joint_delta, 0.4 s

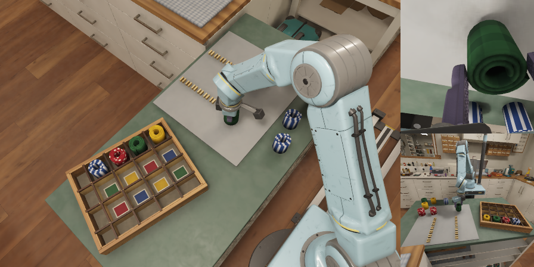R joints 30 41 15 106 -28 41 -43, 536 -165 87, 0 0 -100, 48 -88 0, 52. Torso joints 527. Base. Camera 259 210 910, 34 -29 -89, -75 -66 -7

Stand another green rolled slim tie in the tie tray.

R486447523484499583488494 T501 B500500500
